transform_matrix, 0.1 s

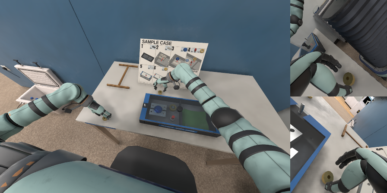R 555 38 893, 0 0 -100, 15 99 0, 45, tips 12 10 105, 18 68 105, 3 68 105. L 284 323 888, 0 0 -100, 6 100 0, 46, tips 13 -10 104, 18 -69 105, 3 -69 105. Base. Head 14 49. Camera 113 21 1400, 57 16 -80, 25 -97 -2
right matrix: -0.989 0.145 0.000 0.555 0.145 0.989 -0.001 0.038 0.000 -0.001 -1.000 0.893; gripper: 0.045; thumb: 0.012 0.010 0.105; index: 0.018 0.068 0.105; middle: 0.003 0.068 0.105
left matrix: -0.998 0.058 0.002 0.284 0.058 0.998 0.004 0.323 -0.001 0.004 -1.000 0.888; gripper: 0.046; thumb: 0.013 -0.010 0.104; index: 0.018 -0.069 0.105; middle: 0.003 -0.069 0.105
base: 0.000 0.000 0.000
head: 0.249 0.849

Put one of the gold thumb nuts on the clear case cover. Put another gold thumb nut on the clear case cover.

right matrix: -0.989 0.145 0.000 0.557 0.145 0.989 -0.001 0.038 0.000 -0.001 -1.000 0.889; gripper: 0.046; thumb: 0.013 0.010 0.105
left matrix: -0.998 0.058 0.002 0.282 0.058 0.998 0.003 0.324 -0.002 0.003 -1.000 0.884; index: 0.018 -0.068 0.105; middle: 0.003 -0.068 0.105
